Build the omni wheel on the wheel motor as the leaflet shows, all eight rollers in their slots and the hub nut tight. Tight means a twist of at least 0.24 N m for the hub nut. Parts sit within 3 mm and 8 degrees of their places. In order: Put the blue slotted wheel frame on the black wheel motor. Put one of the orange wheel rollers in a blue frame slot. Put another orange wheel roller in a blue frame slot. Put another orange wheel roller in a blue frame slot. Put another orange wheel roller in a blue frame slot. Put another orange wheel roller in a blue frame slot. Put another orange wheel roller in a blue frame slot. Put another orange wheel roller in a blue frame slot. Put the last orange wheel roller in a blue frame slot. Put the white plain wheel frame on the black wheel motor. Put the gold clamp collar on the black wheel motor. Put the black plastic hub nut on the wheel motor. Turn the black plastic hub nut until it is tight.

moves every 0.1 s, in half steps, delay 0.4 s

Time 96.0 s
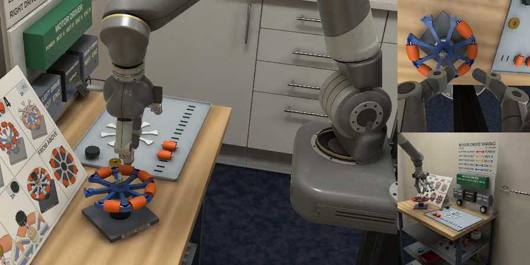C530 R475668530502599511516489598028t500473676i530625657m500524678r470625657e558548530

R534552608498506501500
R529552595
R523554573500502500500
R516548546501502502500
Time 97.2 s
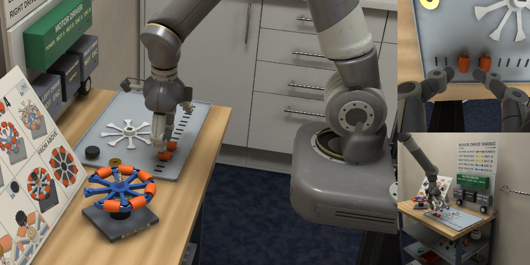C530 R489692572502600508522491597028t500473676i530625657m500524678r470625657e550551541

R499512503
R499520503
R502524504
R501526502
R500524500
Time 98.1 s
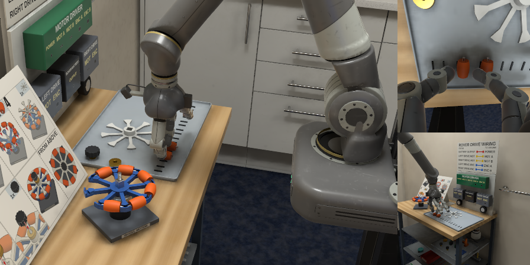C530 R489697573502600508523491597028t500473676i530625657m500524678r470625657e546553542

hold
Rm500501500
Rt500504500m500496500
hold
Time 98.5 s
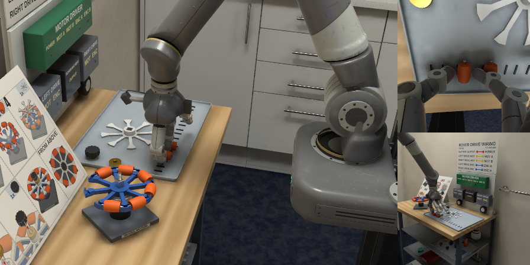C530 R488700573502600508523491597028t500473676i530625657m500524678r470625657e544554542

Rt500504500m500496500
Rt500504500m500495500
Rt500504500m500495500
Rt500501500m500498499
Rt500505498i500496503m500492496r500497503
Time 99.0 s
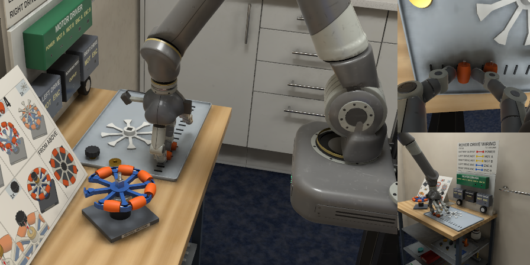C530 R488700573502600509523491597022t500476676i530625657m500521678r470625657e544554542

Rt500509496i500493506m500485493r500493506
Rt500511496i500493506m500483494r500493506
R502492499t500511496i500492506m500484494r500492506
R500480500i500492506r500492506
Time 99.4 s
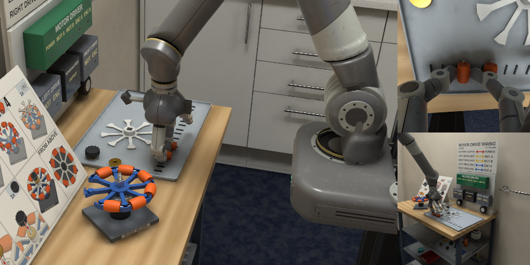C530 R488700573502600509523491597018t500478676i530624658m500519678r470624657e544554542

R499458498i500492506r500492506
R496438493500502500500i500492505r500492505
R487420473502508499500i500492505r500492505
R473412451501514497500i500492505r500493504
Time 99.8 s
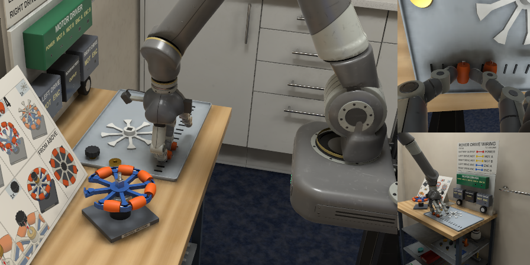C530 R489698573502600508523491597016t500478675i530614665m500518677r470615665e545554542

R462412427501520497500i500492505r500492504
R454420411502524499500
R447442397502528499500r500494503
R442466388501530497500r500494503
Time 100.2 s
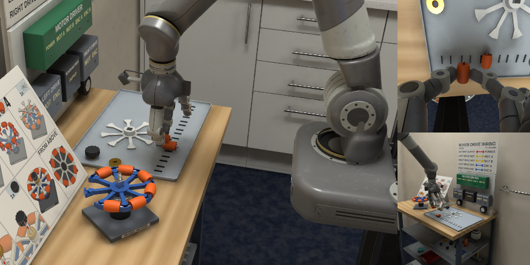C530 R486681567503600509529491595016t500478675i530605671m500518677r470606671e556549538

R439486381503532496500
R438496379504534498500
R438500375502534499500
R441504380500532500500
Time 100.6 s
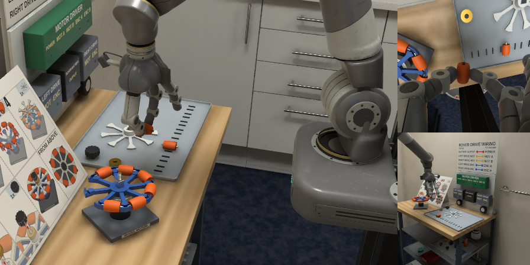C530 R474668545505599510548489587016t500478675i530599675m500518677r470598675e556549532

R448512394500528500500e443534466
R457522414500524500500
R473536451498514501500
R489548478498506501500
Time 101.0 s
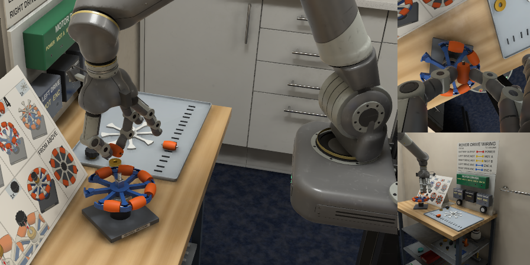C530 R461668517510599510569486571016t500478675i530599675m500518677r470595676e542556522

R497542495
R500528500
R501512502
hold
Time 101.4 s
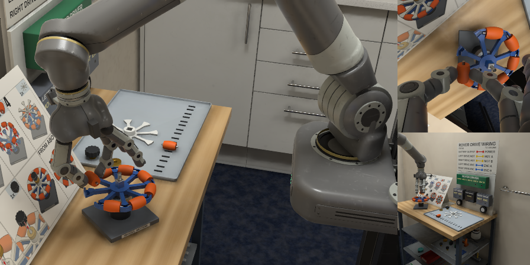C530 R455674505512599510577485562016t500478675i530599675m500518677r470595676e534561518

hold
R500500500
hold
hold
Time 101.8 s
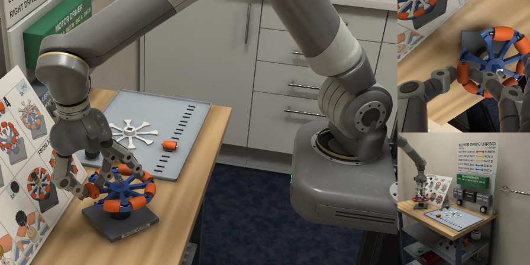C530 R455679504511599509578486561016t500478675i530599675m500518677r470595676e531563517

hold
R501504502
R502510504
R503516501
R502518499
R500516500
R501512502
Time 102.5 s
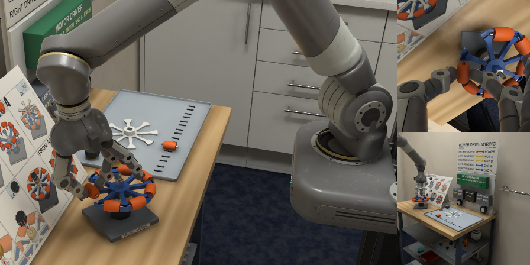C530 R455680505511599509578486562016t500478675i530599675m500518677r470595676e531563517

hold
hold
hold
hold
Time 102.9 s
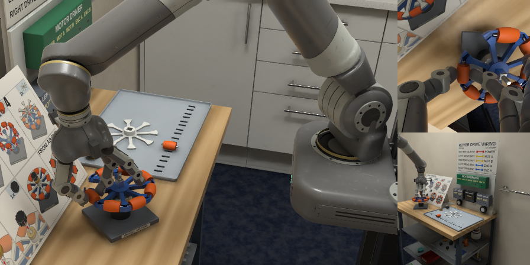C530 R455684505511599509578486562016t500478675i530599675m500518677r470595676e530564516

hold
Rt500506498m500492498
Rt500501500m500499500
Rt500498500m500501500
R500500500t500497500m500502500
Rt500496500m500503500
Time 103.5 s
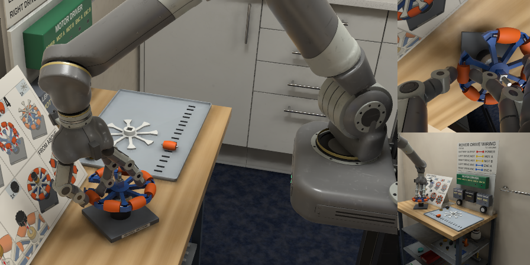C530 R455684505511599509578486561016t500478675i530599675m500518677r470595676e530564516

hold
Ri500502499r500502499
Ri500513492m500502500r500515492
Ri500519488m500502500r500520488
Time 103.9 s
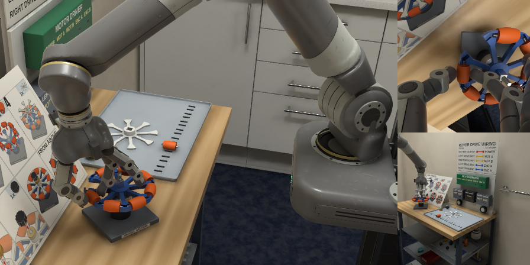C530 R455684505511599509578486562022t500476676i530599675m500521678r470595676e530564516

Ri500518487r500520487
R500494500i500512491r500515489
R500488500i500508493m500501500r500511492
R500472500i500505495r500507494
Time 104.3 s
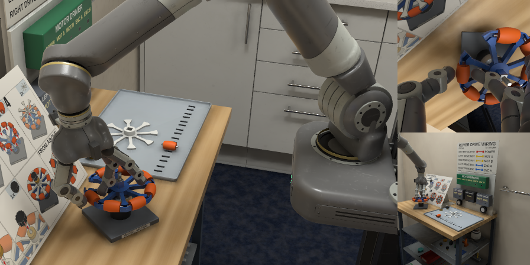C530 R455684505511599509578486562026t500474676i530606671m500523678r470603673e530564516

R501450502i500503497
R506438513497498499500r500502498
R515440535497492499500
R527456565500484500500
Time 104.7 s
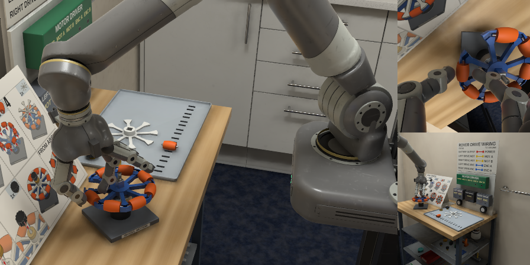C530 R455681505511599509578486561027t500474676i530622659m500524678r470623659e531563516

R543478592500478500500
R552494610498474501500
R554502618498472501500
R555510620500472500500
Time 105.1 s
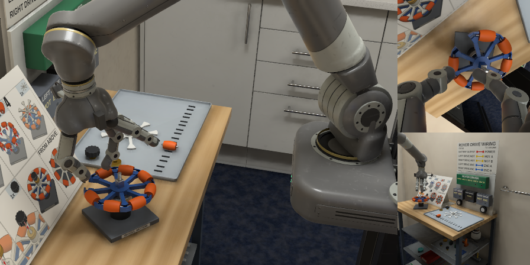C530 R457669510510599508575487565028t500474676i530624657m500525678r470625657e537559519

R555524616500472500500
R554534614498472501500
R552540615498472501500
R551544613500474500500
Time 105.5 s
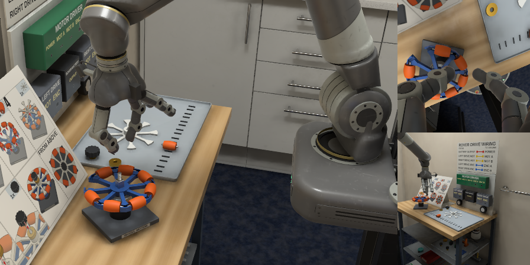C530 R469668535507599509559489580028t500474676i530624657m500525678r470625656e549552528

R553546612500474500500
R547548599500476500500
R538552582500480500500
R527548554500486500500
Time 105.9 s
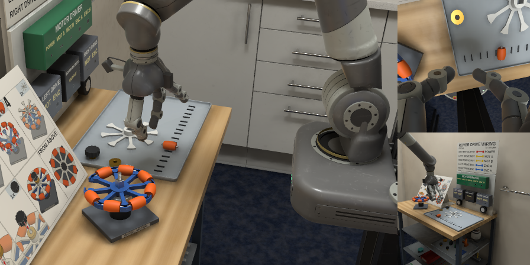C530 R481676561504600508540490591028t500474676i530624657m500525678r470625656e555549535

R512536525
R504522507
hold
hold
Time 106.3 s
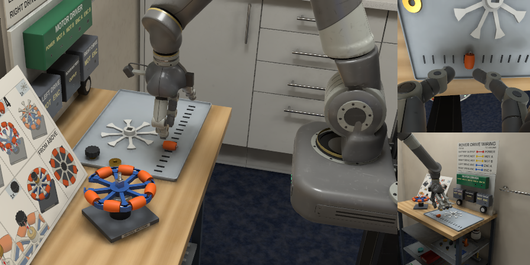C530 R491689582503600508523492597028t500474676i530624657m500525678r470625657e551551544

hold
hold
hold
R501510502
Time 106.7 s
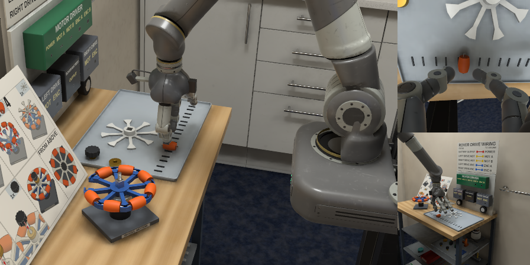C530 R491692583503600508523491597028t500474676i530624657m500525678r470625656e549552544

R502520504
R499528503501502502500
R501530502
R500528500
R498520501
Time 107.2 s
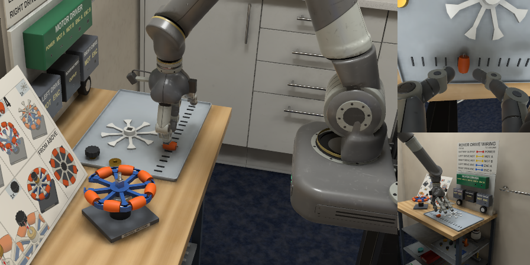C530 R491693584503600508523491597028t500474676i530624657m500525678r470625656e549552544

R500510500
hold
hold
hold
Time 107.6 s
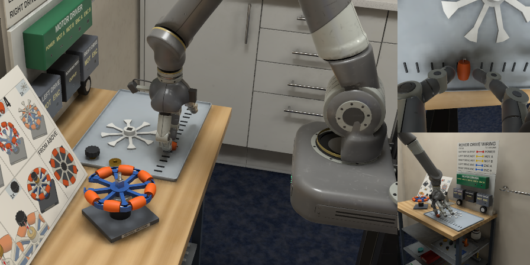C530 R491699584502600509524491597028t500474676i530624657m500525678r470625656e545555546

Rt500504500m500496500
Rt500505500m500495500
Rm500495500
Rt500505500m500495500
Rt500501500m500499500
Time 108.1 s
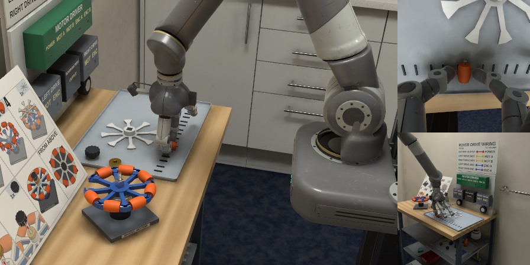C530 R491700584502600509524491597027t500474676i530624657m500524678r470625657e544555546

Rt500504498i500498502m500493497r500498502
Rt500508497i500494505m500486495r500493506
Rt500511496i500493506m500482493r500493506
Ri500492506r500492506
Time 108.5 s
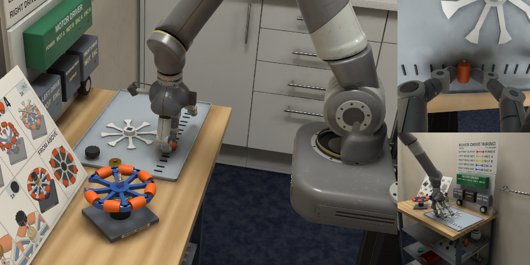C530 R491700584502600509524491597019t500478676i530624657m500521679r470625656e544555546

R500492500t500511496i500492506r500492506
R500482500i500492506r500492506
R499460498i500492505r500492505
R494438492500504500500t500511496i500492505r500492505
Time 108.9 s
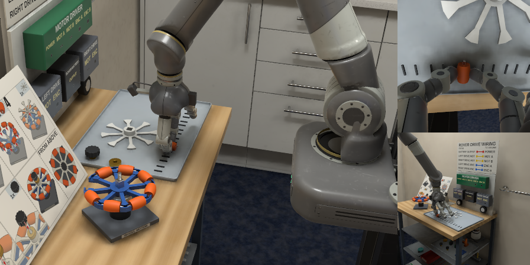C530 R491700584502600509524491597016t500479676i530619662m500518678r470619662e544555546

R481426471500518500500i500492505r500492505
R469424446501534497500i500492505r500492505
R452426421501548497500i500492505r500492505
R441432404501558497500
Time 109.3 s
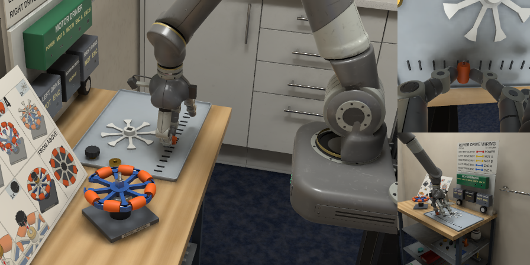C530 R491692583502600509525491596016t500479675i530608669m500518678r470608669e550552544

R438442397501564497500
R436452393501566497500
R433470388501568497500e458516474
R429488383501570497500e446524471
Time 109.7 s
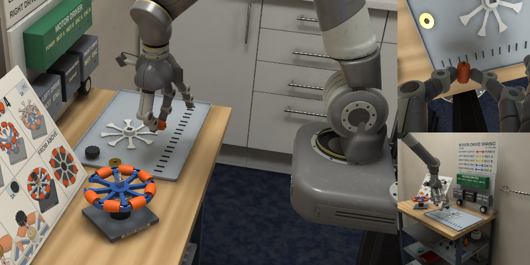C530 R481675567505600508557490582016t500479675i530599675m500518678r470599675e555550537

R429498383501570497500
R432502384499570498500
R440512398499562498500
R450522418499550498500
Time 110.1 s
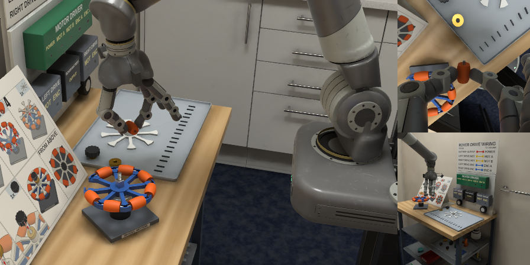C530 R468667546510599506587488547016t500479675i530598676m500518678r470598675e549551532

R469538451498530501500
R487550478499514503500
R496542496
R498528501498500501500
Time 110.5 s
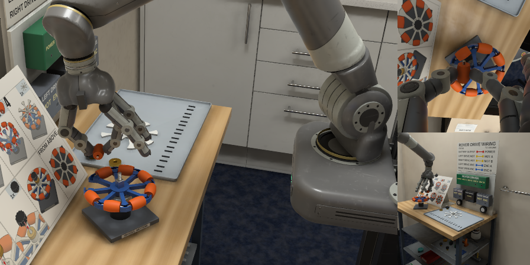C530 R453670520515599500599485495016t500479675i530598676m500518678r470598675e533561521

R501514502
hold
hold
R500500500
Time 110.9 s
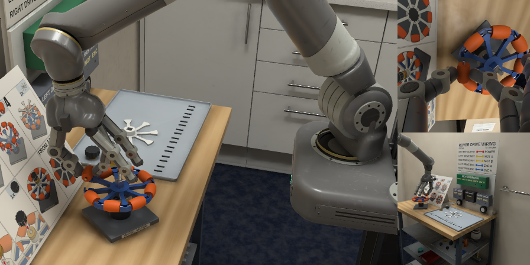C530 R451678517514599499598486489016t500479675i530598676m500518678r470598675e529564519

hold
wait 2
R501506502
R503512501
R503516501
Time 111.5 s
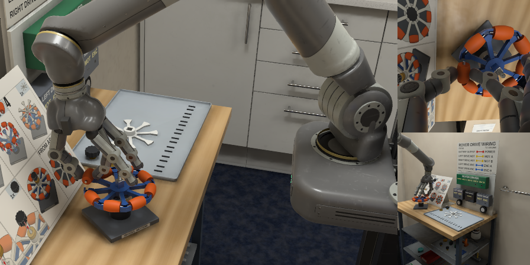C530 R451679517514599499598486489016t500479675i530598676m500518678r470598675e529564519

R502518499
R500516500
R500510500
R500504500
R500502500
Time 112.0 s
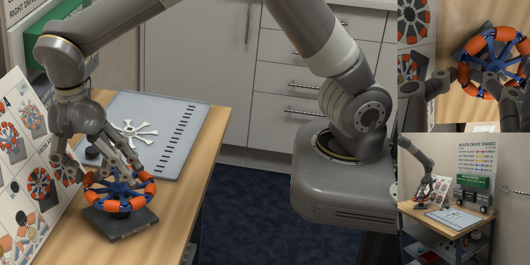C530 R452682517514599499598486489016t500479675i530598676m500518678r470598675e528565519

hold
hold
hold
Rt500506498m500492497
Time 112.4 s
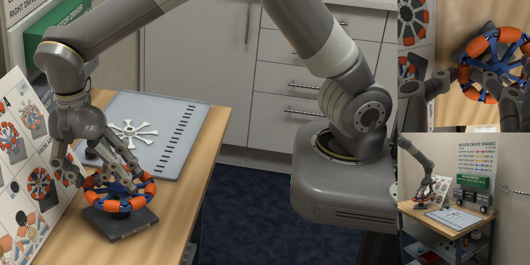C530 R451684517514599499598486489016t500479675i530598676m500518678r470598675e527566518

Rt500501500m500499500
Rt500498500m500501500
Rt500497500m500502500
Rt500496500m500503500
hold
Ri500502499m500503500r500502499
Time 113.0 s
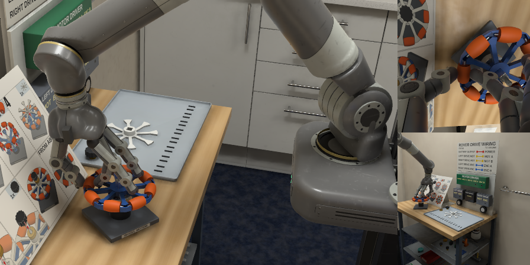C530 R451684517514599499598486489019t500478676i530598676m500520678r470598675e527566518

Ri500514492r500514492
Rt500499500i500516490r500520487
Rt500499500i500514491m500501500r500518488
Ri500511492r500513489
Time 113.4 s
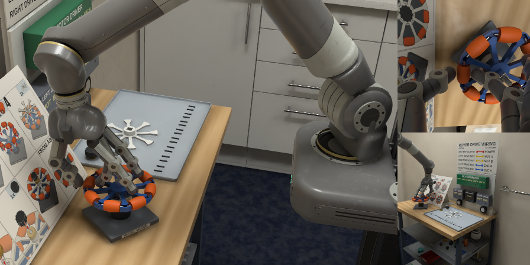C530 R452684517514599499598486489025t500475676i530598675m500523678r470598675e527566518

Ri500511491r500508493
R500494500i500509492r500506495
R500488500
R500472500
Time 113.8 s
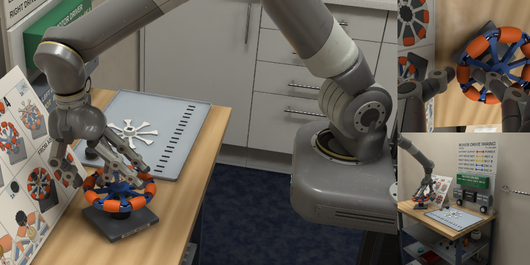C530 R452684517514599499598486489027t500474676i530614666m500524678r470617663e527566518

R501452502
R503440514501502502500
R506440535
R510454566500502500500i500501500
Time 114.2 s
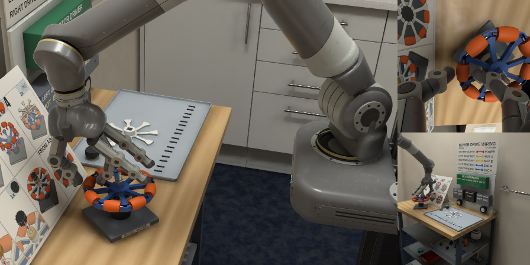C530 R452681517514599499598486489028t500473676i530624658m500525678r470625657e528565519

R514476600500504500500
R519494620499506503500
R521502628499506503500
R520512626501504502500e500498545
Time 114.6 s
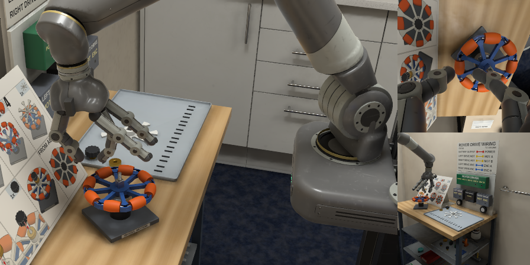C530 R453668525513599499598487488028t500473676i530624657m500525678r470625657e534560522

R519526624502504504500
R518538623502506504500
R520544622501506502500
R519550620501504502500
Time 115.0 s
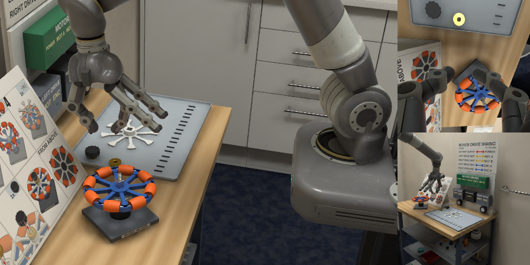C530 R457669552511599498598489484028t500473676i530625657m500525678r470625657e536558532

R518550618502504504500
R517552607502504504500
R513554585502504504500
R507550555
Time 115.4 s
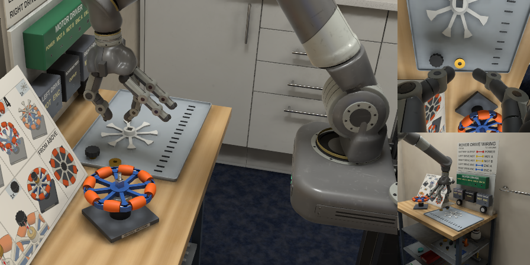C530 R461679580509600497598491480028t500473676i530625657m500525678r470625657e531562541

R503538525
R501522506
hold
hold
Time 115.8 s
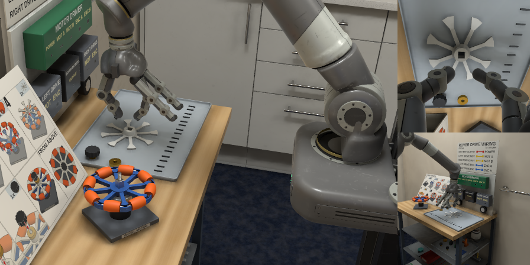C530 R464690599507600497597492478028t500473676i530625657m500525678r470625657e525568550

hold
hold
R500500500
hold
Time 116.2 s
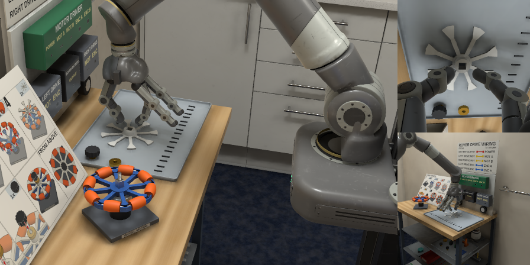C530 R464693600507600498597493478028t500473676i530625657m500525678r470625657e524569551

hold
R500506500t500495500m500505500
R501514502500502500500e498504510
R501524502
R501528502
R500524500
R500514500
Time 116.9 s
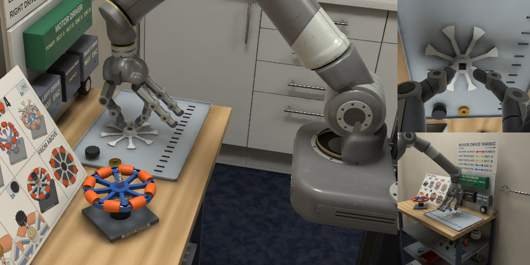C530 R464695600507600498597493477034t500471676i530625657m500528678r470625657e524569552

R500506500
hold
hold
R500500500
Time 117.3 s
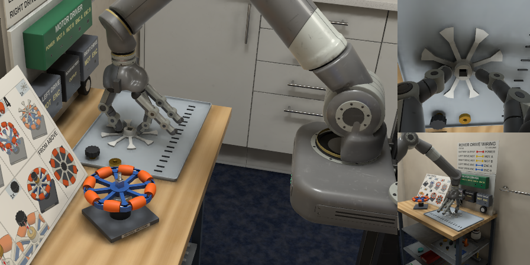C530 R464700600507600498597493477037t500469676i530625657m500529678r470625657e522571553

Rt500504500m500496500
Rt500505500m500495500
Rt500505500m500495500
Rt500505500m500495500
Rt500505500m500495500
Rt500502500m500499500
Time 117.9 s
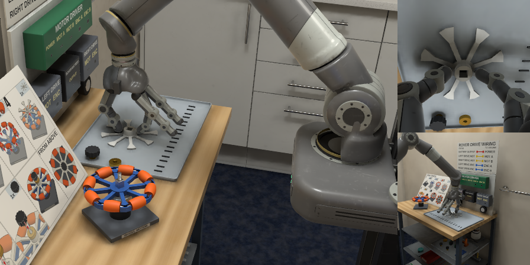C530 R464700600507600498597493477037t500469676i530625657m500529678r470625657e522572553

Rt500504498i500498502m500493497r500499501
Rt500508497i500494505m500488495r500495504
Rt500505498i500493506m500491497r500491508
R500494500i500493506m500492498
R500484500i500492506r500492506
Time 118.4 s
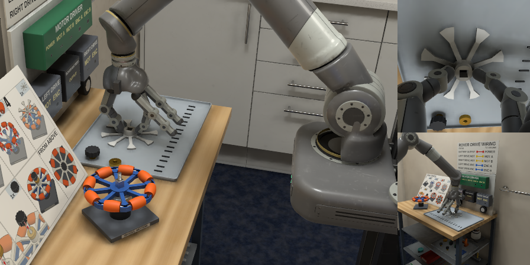C530 R464700600507600498597493477027t500474676i530625657m500524678r470624657e522572553

R500464500i500492506m500493498r500492506
R501446493500498500500t500506498i500493505r500493505
R501434475500492500500i500492505m500492497r500493504
R501430453500486500500t500507498m500490497r500496502
